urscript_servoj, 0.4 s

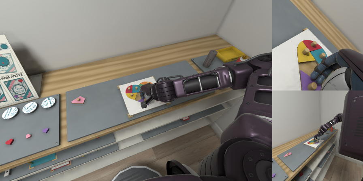R joints 85 68 -113 136 28 -63 84, 411 -194 40, 2 1 -100, 100 6 2, 20, tips 12 23 104, 20 55 105, 5 56 105, -8 34 55, -18 32 50. Torso joints 637. Base. Head -22 52. Camera 120 -31 531, 57 -23 -79, -37 -93 0
servoj([1.4789, 1.1786, -1.9660, 2.3712, 0.4912, -1.1054, 1.4735])
rq_move(193)
set_thumb([0.012, 0.023, 0.104])
set_index([0.020, 0.055, 0.105])
set_middle([0.005, 0.056, 0.105])
set_ring([-0.008, 0.034, 0.055])
set_little([-0.018, 0.032, 0.050])
set_torso([0.637])
set_base([0.000, 0.000, 0.0000])
set_head([-0.3827, 0.9078])

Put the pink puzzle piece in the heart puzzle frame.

servoj([1.4975, 1.1892, -1.9568, 2.3800, 0.5203, -1.1101, 1.4552])
rq_move(179)
set_thumb([0.012, 0.021, 0.104])
set_index([0.020, 0.058, 0.105])
set_middle([0.005, 0.058, 0.105])
set_ring([-0.008, 0.034, 0.056])
set_little([-0.017, 0.033, 0.050])
